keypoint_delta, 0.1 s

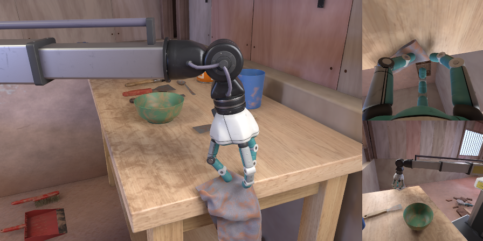R 114 358 534, 17 98 -5, 95 -17 -27, 35, tips 0 -26 147, 22 13 147, -21 13 147. Camera 378, -1 39 92, 100 3 0

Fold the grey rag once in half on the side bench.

R500501499498500500507497498t500496502i500500500m500500500
